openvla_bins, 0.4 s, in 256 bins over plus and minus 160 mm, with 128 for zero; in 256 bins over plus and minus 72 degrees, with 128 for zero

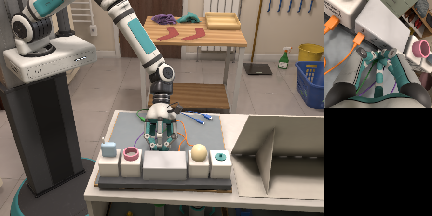R -6 134 1011, -2 98 -19, -94 4 34, 9, tips 0 -10 143, 10 -3 142, 5 8 142, -5 16 144, -14 -11 144. Base. Camera 1560, 0 -85 -53

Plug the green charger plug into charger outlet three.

128 129 124 128 128 128 0 128 128 128 128 128 128 128 128 128 128 128 128 128 128 128 128 128 128
